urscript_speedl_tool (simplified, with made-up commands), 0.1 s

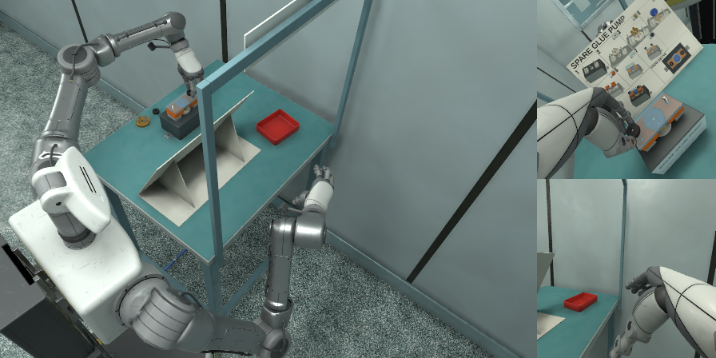R 164 1055 770, -21 70 68, 61 -45 65, 104, tips 9 -10 133, 25 112 135, 7 113 135, -11 113 131. L -225 1086 1203, 4 100 1, -64 1 77, 13, tips 16 -33 134, 26 -68 136, 6 -58 133, -11 -46 60. Base. Camera 1220, 4 80 60, 100 -5 0

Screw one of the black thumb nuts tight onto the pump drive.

right: speedl(in_tool([0.000, 0.000, 0.000, 0.00, 0.00, 0.00]), a=5)
right: rq_move(0)
right: set_thumb([0.000, 0.000, 0.000])
right: set_index([0.000, 0.000, 0.000])
right: set_middle([0.000, 0.000, 0.000])
right: set_ring([0.000, 0.000, 0.000])
left: speedl(in_tool([0.035, 0.009, -0.008, -0.09, 0.13, 0.01]), a=5)
left: rq_move(254)
left: set_thumb([0.000, 0.038, 0.009])
left: set_index([0.004, -0.026, 0.002])
left: set_middle([-0.004, -0.006, 0.011])
left: set_ring([0.000, 0.000, 0.000])
set_base([0.000, 0.000, 0.00])
